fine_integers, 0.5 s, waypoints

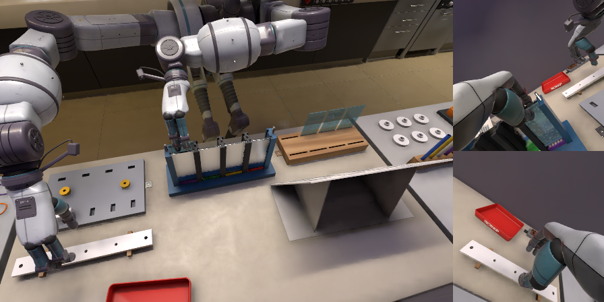R 821 -722 101, 3 0 -100, 98 -18 3, 59, tips 22 19 153, 30 98 155, 5 98 154. L 690 -396 172, 41 -6 -91, -89 18 -41, 0, tips 22 -48 153, 30 -69 155, 6 -69 155. Camera 1135 -459 669, -57 27 -78, 41 91 2
82100,-72219,10120,23980,19970,322,5893,2156,1868,15319,2980,9796,15459,542,9805,15450,69046,-39587,17168,-17969,21763,-4477,41,2239,-4821,15274,3044,-6880,15492,556,-6924,15493

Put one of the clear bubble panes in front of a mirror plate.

82065,-72236,10122,23982,19967,320,5915,2167,1841,15319,2978,9800,15456,544,9810,15445,69137,-39558,16669,-17953,21726,-4508,56,2228,-5913,14875,2988,-5893,15080,624,-6286,15148
